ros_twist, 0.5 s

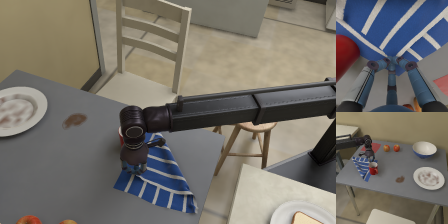R 936 -196 34, 0 0 -100, 55 84 0, 0, tips 0 -5 148, 4 5 148, -8 5 149. Camera 1090 312 897, -31 -60 -73, -91 41 5

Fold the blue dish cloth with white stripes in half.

twist: {linear: {x: 0.000, y: 0.000, z: 0.002}, angular: {x: 0.00, y: 0.00, z: 0.00}}
gripper: {position: 0.016}
thumb: {thumb_x: 0.000, thumb_y: 0.000, thumb_z: 0.000}
index: {index_x: 0.000, index_y: 0.000, index_z: 0.000}
middle: {middle_x: 0.000, middle_y: 0.000, middle_z: 0.000}
